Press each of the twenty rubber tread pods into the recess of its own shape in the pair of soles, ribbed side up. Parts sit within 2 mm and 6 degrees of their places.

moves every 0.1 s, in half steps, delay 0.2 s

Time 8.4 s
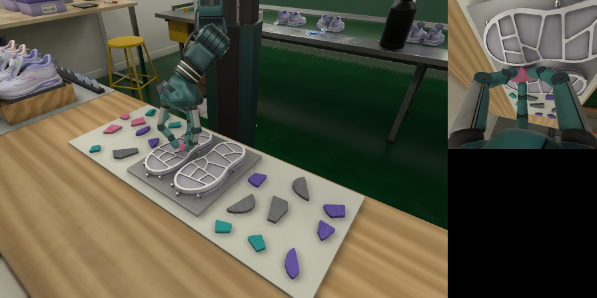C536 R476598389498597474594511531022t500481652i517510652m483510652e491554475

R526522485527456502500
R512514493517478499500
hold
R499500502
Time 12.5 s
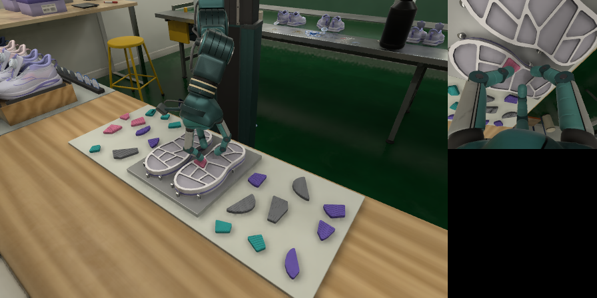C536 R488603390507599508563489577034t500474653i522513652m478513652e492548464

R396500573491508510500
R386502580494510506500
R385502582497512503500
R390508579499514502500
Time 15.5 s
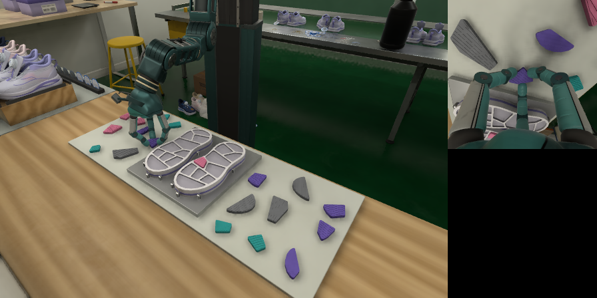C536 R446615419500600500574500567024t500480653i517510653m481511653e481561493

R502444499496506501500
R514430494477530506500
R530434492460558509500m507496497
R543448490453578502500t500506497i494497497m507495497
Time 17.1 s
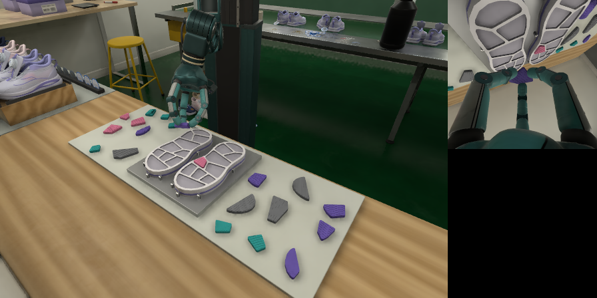C536 R475592406490570429525433430024t500480653i516509652m481511653e488562496

R547502475507568416500m507494497
R546506472520570420500m507494497
R544510472530572423500m507494497
R544512472534578429500i494497497m508494496
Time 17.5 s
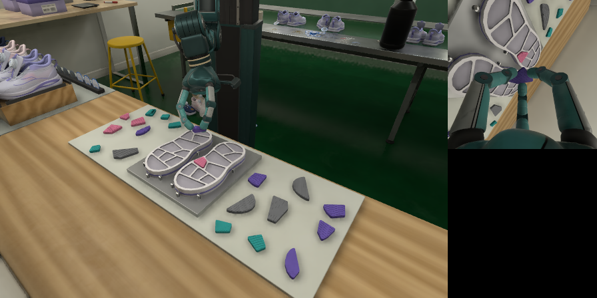C536 R485593401496573431451439438024t500481653i516509652m481511653e486561493

R544514472538584436500i494497497m508494496
R546516472542588446500m508494496
R546518472545588455500m507494496
R542522473549586469500m507494496
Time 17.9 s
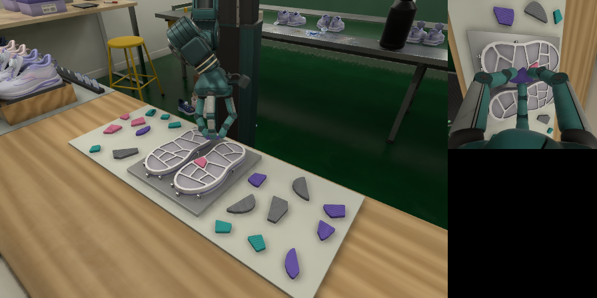C536 R494596396501589454405486472024t500481653i516509652m481511653e485558483

R537524476551580482500m507494496
R529526482544562493500m508494497
R519524487534540498500m508494497
R508514494519520500500m508494497
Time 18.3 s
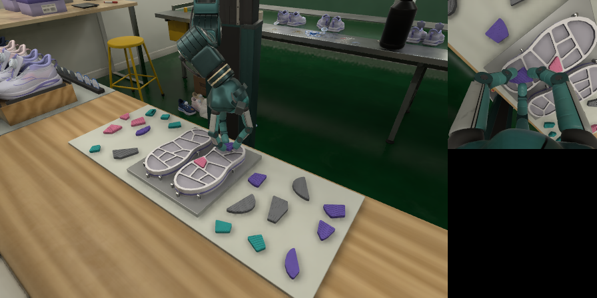C536 R503601392500599488404504529023t500481653i516509652m481511652e487552471

R502504499i494497497m508494496
Rt500505498i495498498m507494497
Rt500504498i496499498m506495497
R501500498i497499499m505496498
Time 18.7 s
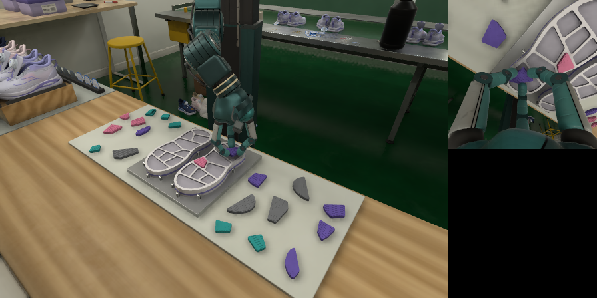C536 R505604391500600501409500542023t500481653i516509652m481511653e489548464

R500502494i497499499m505496498
R500506492t500504499i497499499m505496498
R500508494i496499499m505496498
R499510498t500503499i497499499m505496498
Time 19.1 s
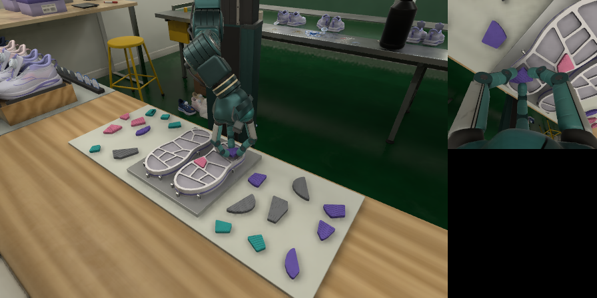C536 R505604391500600500409500542024t500481652i517510652m481511653e489548464

R500506500i497499499m504496498
R500504500i497500499m504496498
Ri497500499m504496498
Ri497500499m504496498
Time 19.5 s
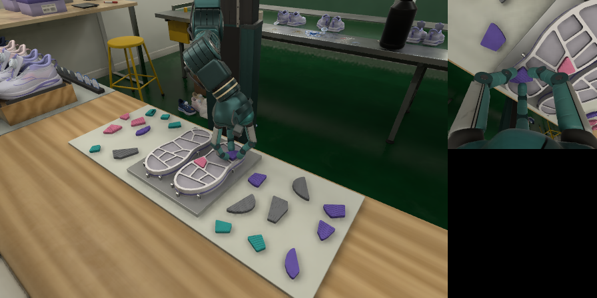C536 R505606390500600500409500542024t500480653i517510653m481511653e489547463

Ri497500499m504496498
R499498502500502500500i497500499m504496498
R498500501500504500500i497500499m504496498
Ri497500499m504496498
R499502502t500502499i498500499m503497498
Rt500501500i499500500m501499500
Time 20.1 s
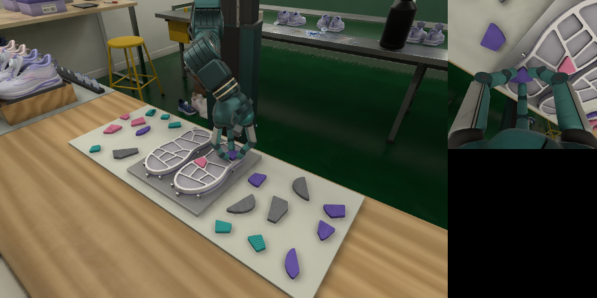C536 R504606390500600500410500543024t500480653i517510653m481511653e489547464

R500502500t500499500i501500500m499500500
Rt500499500i501501500m499501500
Rt500498500i502501500m498501500
Rt500498500i503501500m497502500
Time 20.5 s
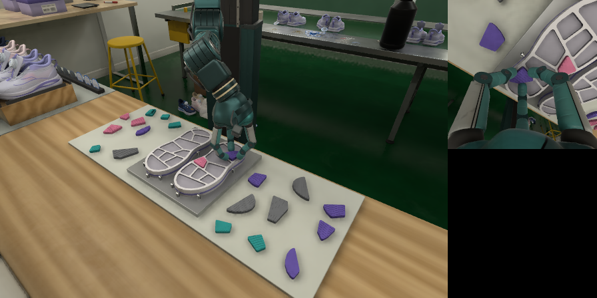C536 R504606390500600500410500543026t500479653i517510653m480511653e489547464

Rt500497500i503502500m496502500
hold
Rm496502501
hold
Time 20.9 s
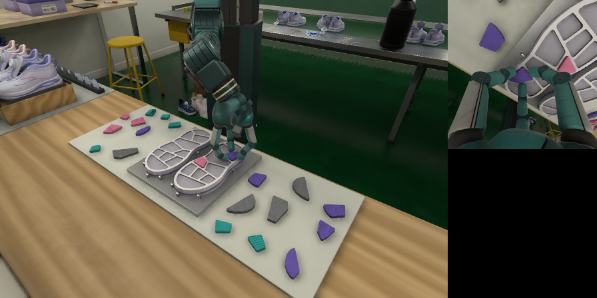C536 R504606390500600500410500543031t500477653i520512653m478513653e488547464

R500498500
R500488500
R503478503
R521480515507500490500m502499500
R535492523512500481500m503498500
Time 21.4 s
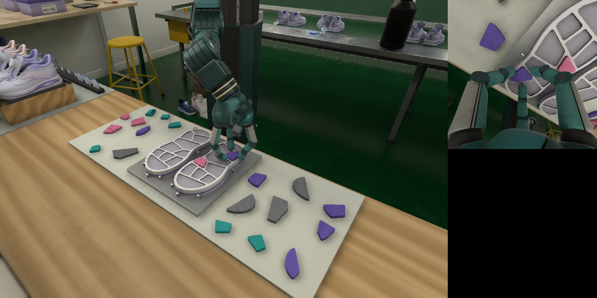C536 R504605390500600500410500543035t500475653i521512653m475514653e488547464

R526508516510500486500t500500499m503498499
R510518507
R501514502501500498500
hold
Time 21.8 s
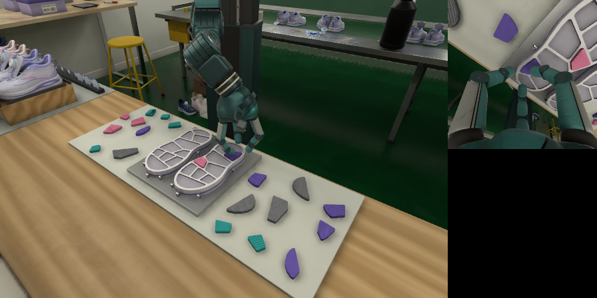C536 R509604394508599506410505543034t500475653i521512653m477513653e489547464

hold
hold
R499492502i502501501
R496480505
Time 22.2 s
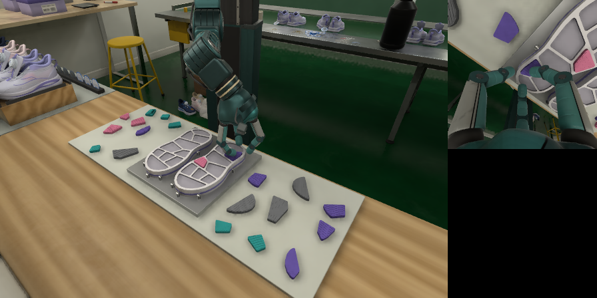C536 R510605394509599506410506543032t500475652i520512652m478513652e489547464

R479482514499506502500
R455494530499514504500
R426500551498524508500
R405502565497530510500i499500500
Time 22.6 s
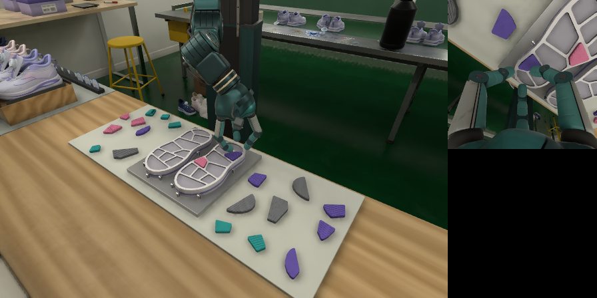C536 R507602396508599505411505546033t500475652i522513653m478513652e488549466

R392502573498536508500
R388502572498540508500
R387502574500542508500
R389500575500542506500
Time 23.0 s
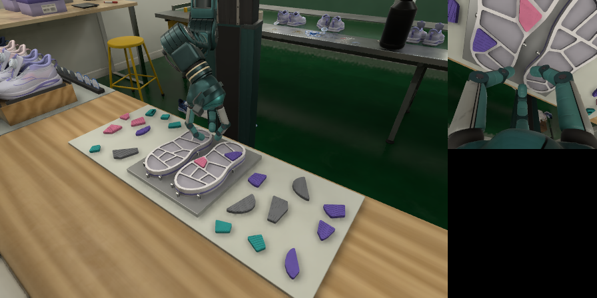C536 R487602409504600501424502565033t500475652i521512653m478513652e483557481

R389500575499544504500
R390500573499548504500
R388500572501550504500
R388502572501550502500
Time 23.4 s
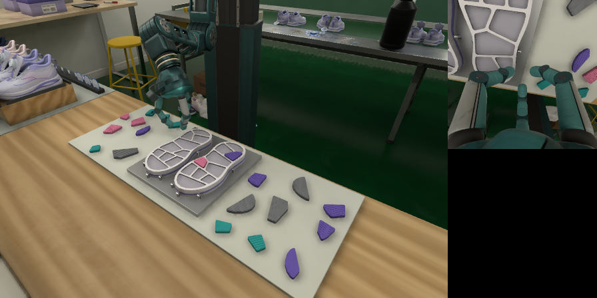C536 R464602425501600499447501585033t500475652i521512653m478513652e481562496

R390502571502550501500
R390504571502550501500
R388502570501552502500
R388502570501552502500
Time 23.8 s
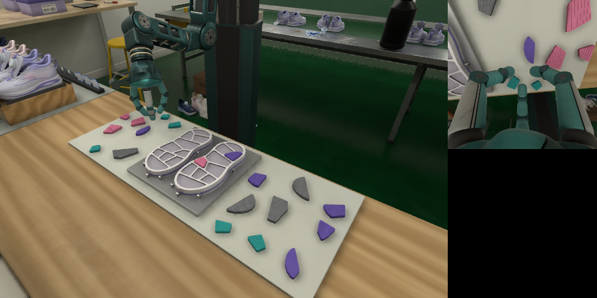C536 R441602440501600499481501598033t500475652i521512653m478513652e480563504

R393508568501548502500
R408518560502540501500
R440534538502526501500
R473544515501512502500
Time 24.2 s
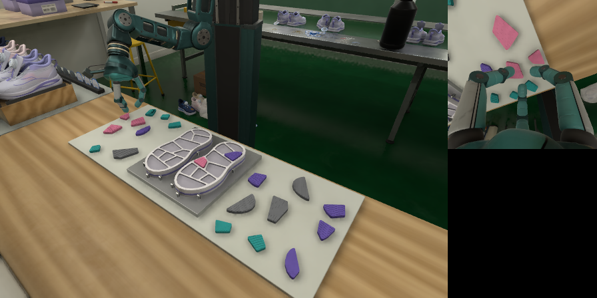C536 R419604454501600499516501599033t500475652i521512653m478513652e476563506

R495534503
hold
hold
hold
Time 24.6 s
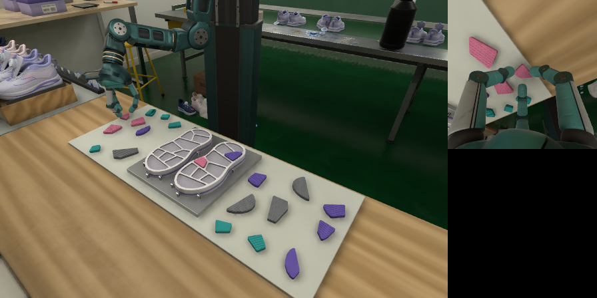C536 R414611458500600500524500597033t500475652i521512653m478513652e475563507

hold
hold
R500512500
R500522500500502500500
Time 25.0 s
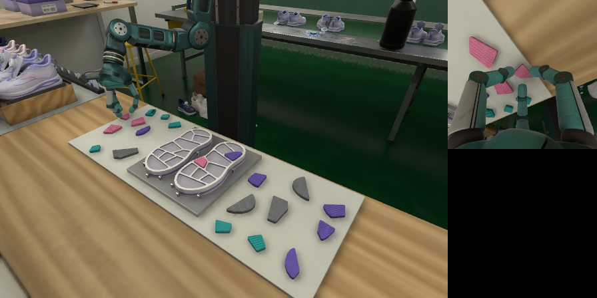C536 R414610458500600500524500597033t500475652i521512653m478513652e475563507

R502524501
R500518500
hold
hold
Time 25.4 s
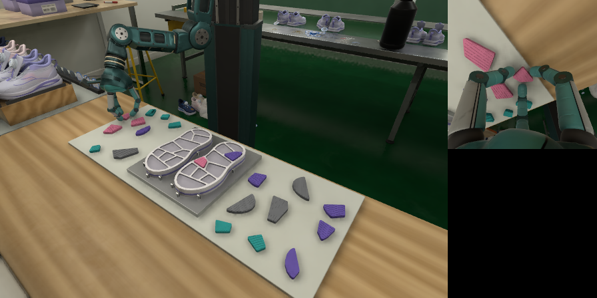C536 R414614458500600500525500597033t500475652i521512653m478513652e476563507

Rt500502500i497498500m502499500
Rt500504500i495497500m504498500
Rt500504500
Rt500504500m504498500
Rt500504500i500500499m504498500
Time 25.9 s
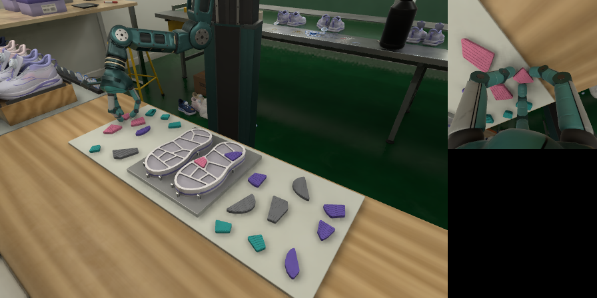C536 R414615458500600500525500597029t500477652i519511653m480512652e476563507

Rt500501500i497498499m501500500
Rt500503499i492496497m505497498
Rt500504498i490494496m506496497
Ri491495496
Rt500504498
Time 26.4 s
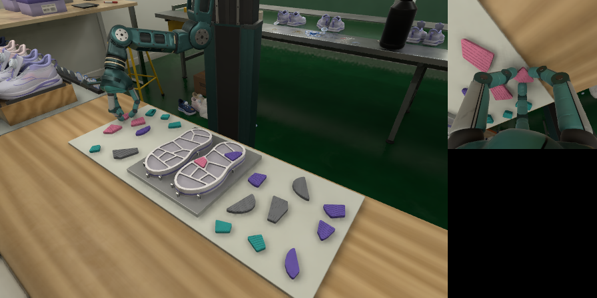C536 R414615458500600500525500597024t500480653i518510653m482510652e476563507

hold
hold
R502476499
R506450494498496499500
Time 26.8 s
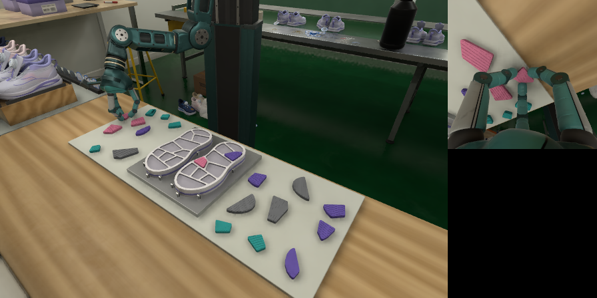C536 R414615458500600500525500597023t500481652i517510653m483510652e476563507

R523438474500478500500
R545446449500458500500
R564466428500442500500i494496497
R575488418501434498500
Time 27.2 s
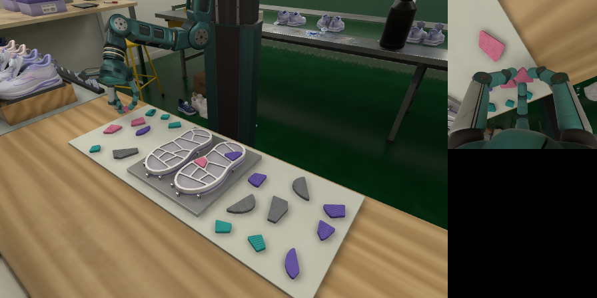C536 R417605454499600500515500599022t500481652i516509652m483510652e475562507

R578498415501430498500
R578500415501428498500
R579500413500430500500
R581498414498432499500
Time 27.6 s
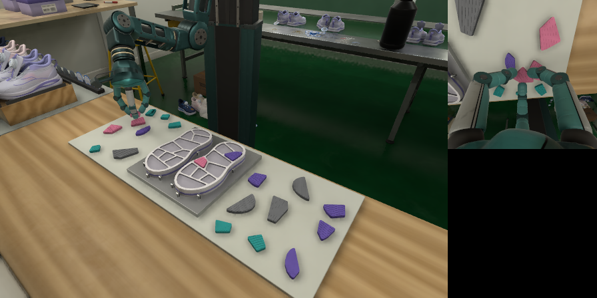C536 R432602438499600500468500595022t500481652i516509652m483510652e473561500

R581498414499432498500
R581500414499432498500
R581500414501434498500
R580500416501436498500
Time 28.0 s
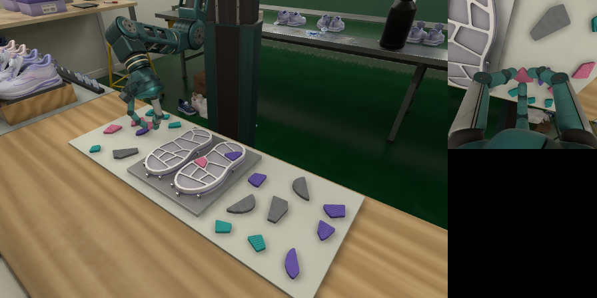C536 R449602420499600500427499568022t500481652i516509652m483510652e471558488

R575498418498442499500
R569500425498448499500
R554504441498460499500
R537508461498472499500
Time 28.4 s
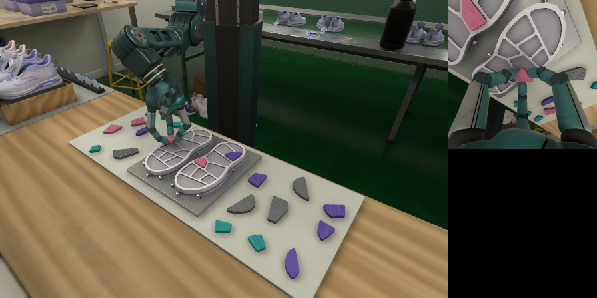C536 R465602403499600500405499530022t500481652i516509652m483510652e471550471

R518508482
R506502495501496498500
Ri494497498m506496497
hold
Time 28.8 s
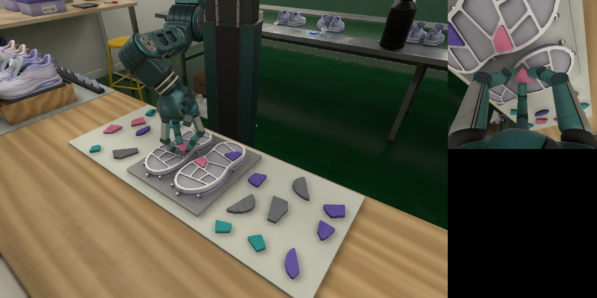C536 R472604395499600500401499513022t500481652i516509652m483510652e473544461

hold
R499504496t500503498i496497498m504497497
R500506494t500503499i496498498m503497498
R501510496t500502499m503497498
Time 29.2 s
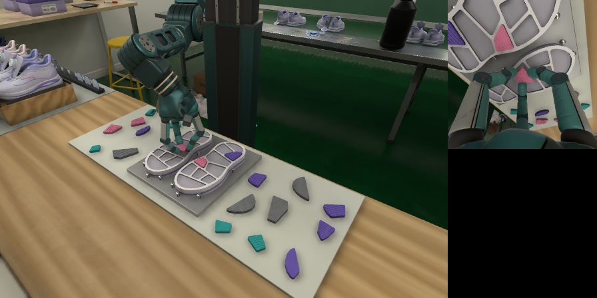C536 R472604395500600500401500513022t500481652i517510653m483510652e473543461

R502512499i497498499m502497499
Rm502498499
R500502500t500502499m502498499
Ri497498499m502498499
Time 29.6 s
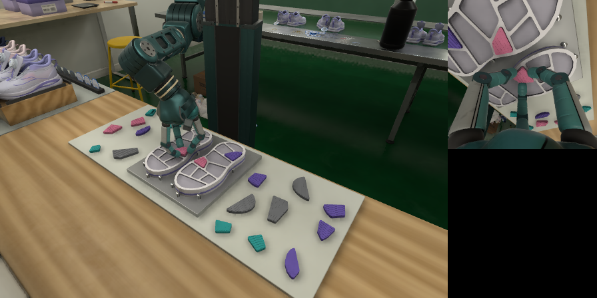C536 R472606395500600500401500513023t500480652i517510653m482510652e473542460

Rm502498499
Rm502498499
R500502500500498500500m502498499
Rt500501499i498499499m501498499
R500502500t500501500i499500500m500499500
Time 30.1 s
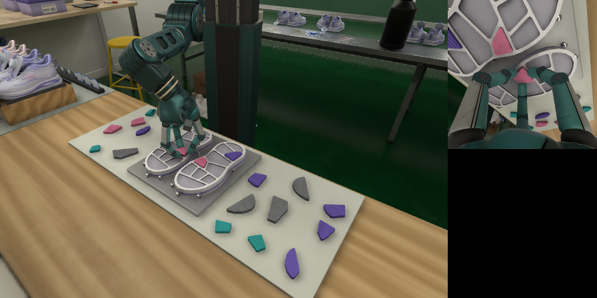C536 R472606395500600500401500513023t500480652i517510653m482510652e473542460

Rt500499500i501500500m499500500
Rt500499500i501501500m499501500
Rt500498500i502501500m498501500
Rt500497500i502501500m498501500
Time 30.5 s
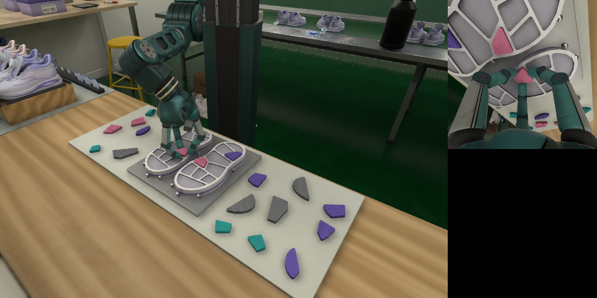C536 R472606395500600500401500512025t500480652i518510653m482511652e473542460

Rt500497500i505503499m497502500
Rt500497500i504502499m498501500
hold
hold
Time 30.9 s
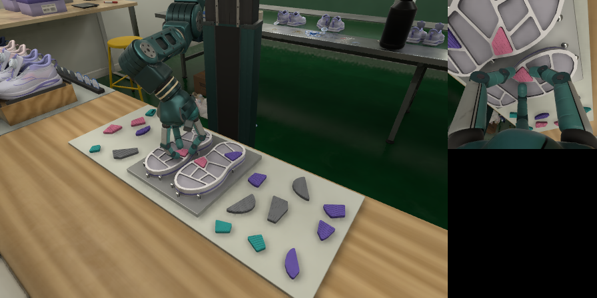C536 R472606395500600500401500512030t500476652i520512653m479512652e473542460

R500498500
R500488500
R503478503
R513482521509500492500
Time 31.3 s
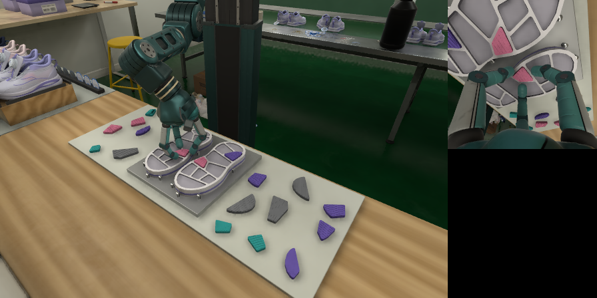C536 R472606395500600500401500512034t500475652i523513652m478512652e473542460

R521492534519500487500
R515506526516500490500
R505516510
R501516502
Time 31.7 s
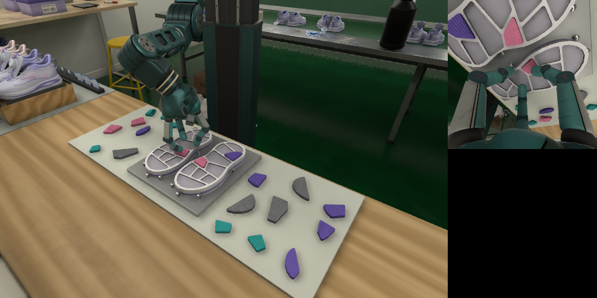C536 R475603399506600508401505512034t500475652i523513652m478512652e473543460

Ri500500501m499500501
R501506502
hold
R501504502
R501492502i502501502
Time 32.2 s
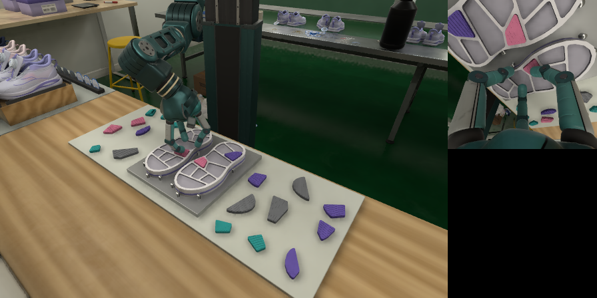C536 R475605400506599508401505512034t500475652i521512652m478513653e473542460

R496482505t500496501i505503502m497501500
R477482514498506501500t500495501i506503501m496502500
R451492531494516505500i504502499
R420500549494526506500
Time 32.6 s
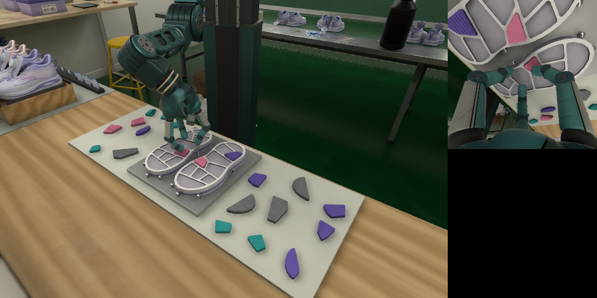C536 R475602400506599508401505513038t500473652i524514653m476514653e473543460

R397502563493534508500i500500499
R385502567493538508500
R383502569494542506500
R383502569496542505500
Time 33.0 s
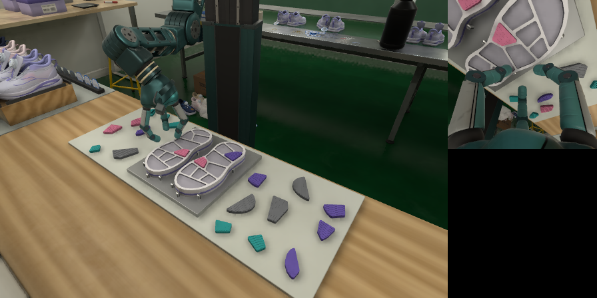C536 R457602411503600502405502532044t500470653i527516652m474515653e469550472

R385504569499542504500
R383502567501542502500
R384502565500542500500
R389506562500540500500
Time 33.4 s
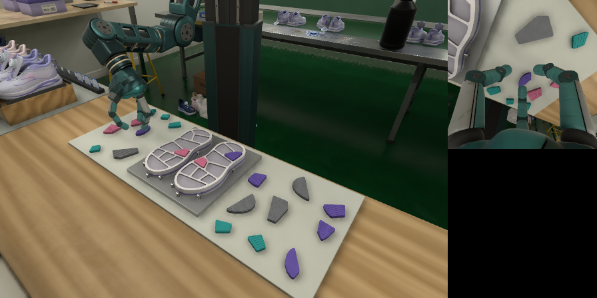C536 R433603425500600499419501559044t500470653i527516652m474515653e463554484

R401516557502534501500
R436532537501522502500
R474544515
R497534503
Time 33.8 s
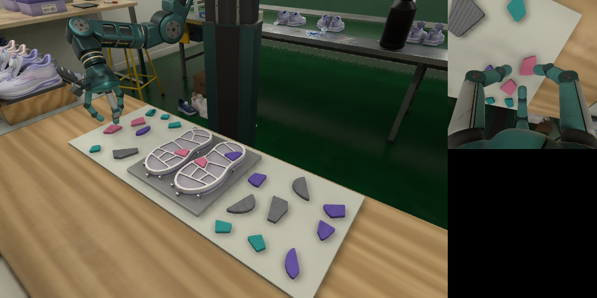C536 R411605438501600500438501578044t500470653i527516652m474515653e454552489

hold
R501502498
hold
R500502500
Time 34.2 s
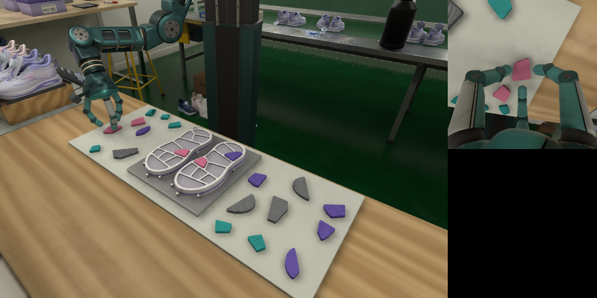C536 R409610438500600500439500579044t500470653i527516652m474515653e453552490

R500510500
R502522501
R502522501
R502516501
